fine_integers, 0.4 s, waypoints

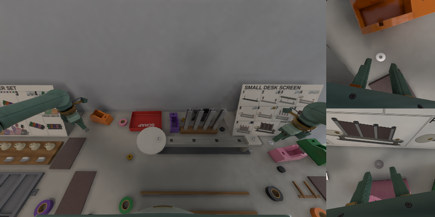R 427 -623 57, 0 0 -100, 26 -97 0, 37. L 513 478 57, -1 0 -100, -71 -70 0, 37. Base. Head 0 47. Camera 146 0 593, 68 0 -73, 0 -100 0
42651,-62344,5670,31134,4039,-81,3673,51257,47751,5712,-28993,12061,94,3688,0,0,0,8,8205

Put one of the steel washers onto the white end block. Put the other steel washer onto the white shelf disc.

42670,-62066,1098,31213,4050,-87,3673,51086,47929,666,-28995,12065,112,3688,0,-5,0,4,8199
